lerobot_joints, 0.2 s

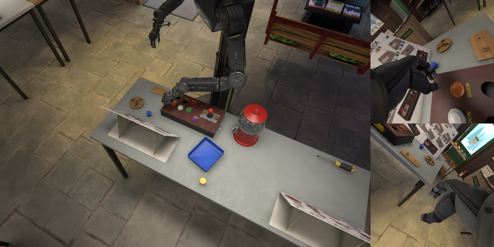R joints -25 50 -6 114 57 -43 -26, 347 -284 950, 0 0 -100, 77 64 0, 50, tips 13 8 105, 20 70 106, 5 71 105, -8 33 56, -18 33 50. L joints 0 42 -31 102 26 -42 16, 439 229 913, 3 -1 -100, -94 34 -3, 14, tips 13 -26 105, 20 -52 105, 5 -53 105, -8 -33 55, -18 -33 49. Torso joints 940. Base. Camera 683 1109 2090, -20 -50 -84, -93 37 0
{"right_j1.pos": -25.0, "right_j2.pos": 50.2, "right_j3.pos": -5.5, "right_j4.pos": 114.3, "right_j5.pos": 57.3, "right_j6.pos": -43.4, "right_j7.pos": -25.6, "right_grip.pos": 62, "right_thumb_x.pos": 12.5, "right_thumb_y.pos": 8.0, "right_thumb_z.pos": 104.6, "right_index_x.pos": 20.2, "right_index_y.pos": 70.0, "right_index_z.pos": 105.6, "right_middle_x.pos": 5.1, "right_middle_y.pos": 70.6, "right_middle_z.pos": 105.5, "right_ring_x.pos": -8.5, "right_ring_y.pos": 33.4, "right_ring_z.pos": 55.8, "right_little_x.pos": -18.3, "right_little_y.pos": 32.8, "right_little_z.pos": 49.8, "left_j1.pos": 0.3, "left_j2.pos": 42.3, "left_j3.pos": -30.7, "left_j4.pos": 101.6, "left_j5.pos": 25.8, "left_j6.pos": -41.9, "left_j7.pos": 16.4, "left_grip.pos": 17, "left_thumb_x.pos": 12.5, "left_thumb_y.pos": -26.3, "left_thumb_z.pos": 104.6, "left_index_x.pos": 20.2, "left_index_y.pos": -52.4, "left_index_z.pos": 105.2, "left_middle_x.pos": 5.4, "left_middle_y.pos": -52.7, "left_middle_z.pos": 105.2, "left_ring_x.pos": -8.3, "left_ring_y.pos": -33.4, "left_ring_z.pos": 55.4, "left_little_x.pos": -18.4, "left_little_y.pos": -33.3, "left_little_z.pos": 48.5, "t1.pos": 940.3, "forward.pos": 0.0, "left.pos": 0.0, "turn_left.pos": 0.0}

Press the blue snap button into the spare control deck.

{"right_j1.pos": -25.0, "right_j2.pos": 50.2, "right_j3.pos": -5.6, "right_j4.pos": 114.2, "right_j5.pos": 57.4, "right_j6.pos": -43.3, "right_j7.pos": -25.7, "right_grip.pos": 61, "right_thumb_x.pos": 12.6, "right_thumb_y.pos": 8.1, "right_thumb_z.pos": 104.7, "right_index_x.pos": 20.1, "right_index_y.pos": 69.9, "right_index_z.pos": 105.4, "right_middle_x.pos": 5.0, "right_middle_y.pos": 70.0, "right_middle_z.pos": 105.4, "right_ring_x.pos": -8.5, "right_ring_y.pos": 33.3, "right_ring_z.pos": 55.8, "right_little_x.pos": -18.2, "right_little_y.pos": 32.8, "right_little_z.pos": 49.8, "left_j1.pos": 14.0, "left_j2.pos": 34.7, "left_j3.pos": -35.4, "left_j4.pos": 86.1, "left_j5.pos": 30.4, "left_j6.pos": -41.2, "left_j7.pos": 9.8, "left_grip.pos": 38, "left_thumb_x.pos": 12.5, "left_thumb_y.pos": -15.3, "left_thumb_z.pos": 104.6, "left_index_x.pos": 20.2, "left_index_y.pos": -62.4, "left_index_z.pos": 105.2, "left_middle_x.pos": 5.4, "left_middle_y.pos": -62.7, "left_middle_z.pos": 105.2, "left_ring_x.pos": -8.3, "left_ring_y.pos": -33.5, "left_ring_z.pos": 55.8, "left_little_x.pos": -18.3, "left_little_y.pos": -33.4, "left_little_z.pos": 48.7, "t1.pos": 940.3, "forward.pos": -0.1, "left.pos": 0.0, "turn_left.pos": 0.0}
